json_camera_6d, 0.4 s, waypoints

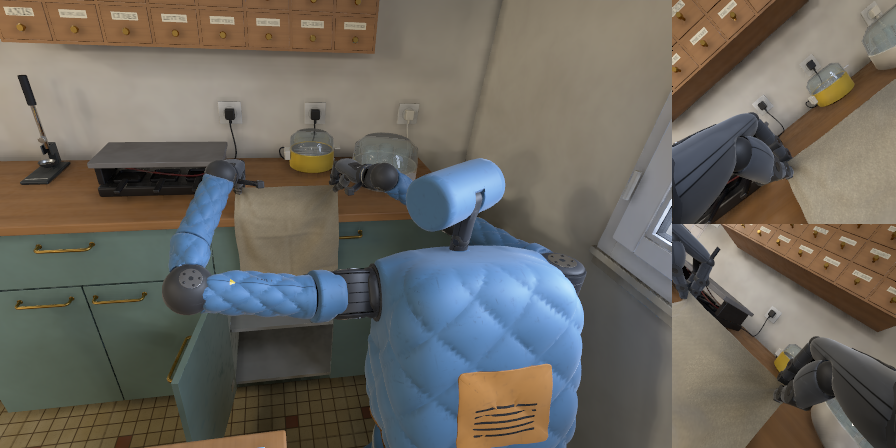R -3 -116 1163, -35 46 82, -43 -85 30, 0, tips 17 39 125, 24 52 125, 6 49 126, -13 48 121. L -280 -105 1119, -10 51 86, 8 86 -50, 0, tips 14 -40 125, 24 -49 124, 6 -50 126, -13 -48 121. Camera 1462, 5 -86 -51
{"right": {"position": [-0.003, -0.116, 1.163], "rotation": [-0.834, 0.243, -0.495, -0.426, -0.854, 0.298], "gripper": 0.000, "thumb": [0.017, 0.039, 0.125], "index": [0.024, 0.052, 0.125], "middle": [0.006, 0.049, 0.126], "ring": [-0.013, 0.048, 0.121]}, "left": {"position": [-0.280, -0.105, 1.119], "rotation": [0.992, -0.016, 0.124, 0.077, 0.861, -0.503], "gripper": 0.000, "thumb": [0.014, -0.040, 0.125], "index": [0.024, -0.049, 0.124], "middle": [0.006, -0.050, 0.126], "ring": [-0.013, -0.048, 0.121]}}

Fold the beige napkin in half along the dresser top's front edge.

{"right": {"position": [-0.003, -0.116, 1.164], "rotation": [-0.834, 0.243, -0.495, -0.426, -0.854, 0.299], "gripper": 0.000, "thumb": [0.019, 0.056, 0.119], "index": [0.023, 0.041, 0.122], "middle": [0.006, 0.043, 0.123], "ring": [-0.012, 0.048, 0.121]}, "left": {"position": [-0.280, -0.105, 1.119], "rotation": [0.992, -0.016, 0.124, 0.077, 0.861, -0.504], "gripper": 0.000, "thumb": [0.018, -0.057, 0.119], "index": [0.023, -0.040, 0.121], "middle": [0.006, -0.044, 0.123], "ring": [-0.012, -0.048, 0.121]}}
